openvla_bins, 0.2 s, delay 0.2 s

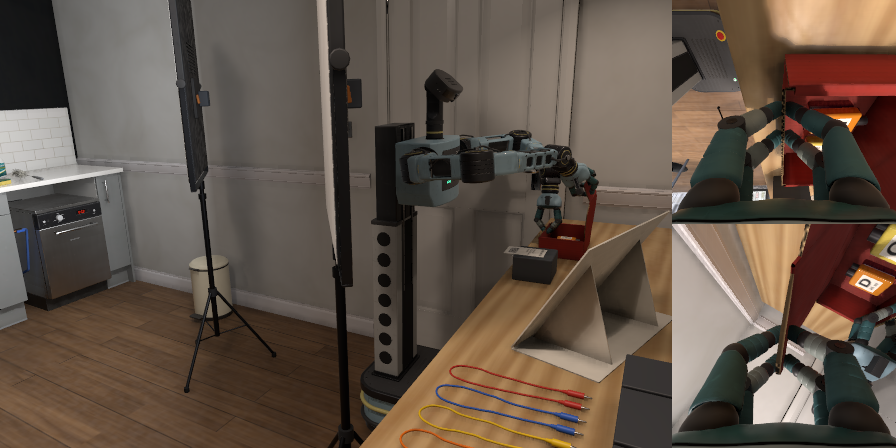R 835 -119 1692, 72 41 56, -69 44 57, 0, tips 19 -4 130, 19 9 130, -19 5 130, -19 -8 131. L 773 22 1868, -6 100 1, 85 6 -52, 0, tips 18 6 130, 19 -6 131, -19 -7 131, -19 5 131. Base. Camera 1392, -4 -97 -25

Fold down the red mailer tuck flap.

126 129 130 116 133 108 0 128 128 128 128 128 128 128 128 128 128 128 128 128 128 128 128 128 128 1 128 128 128 128 128 128 128 129 127 128 128 128 128 128 128
